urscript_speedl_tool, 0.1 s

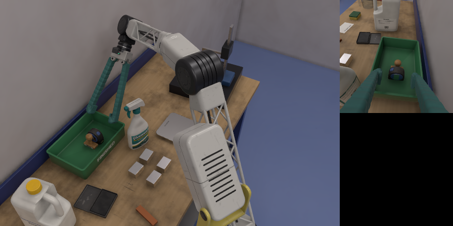R -289 1102 1085, -32 76 -56, -87 0 49, 96. Camera 1224, 1 71 71, 100 -2 0

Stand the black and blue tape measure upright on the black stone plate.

speedl(in_tool([-0.004, 0.005, 0.002, 0.00, 0.00, 0.00]), a=5)
rq_move(126)
